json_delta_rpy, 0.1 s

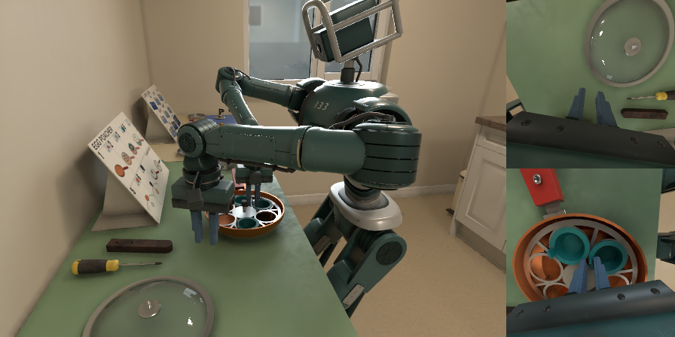R 303 15 48, 4 2 -100, -100 0 -4, 13. L 441 329 147, 0 0 -100, 93 -36 0, 21. Base. Camera 420 859 514, -13 -91 -38, -99 14 0

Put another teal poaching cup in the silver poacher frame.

{"right": {"grip": 0.16}}
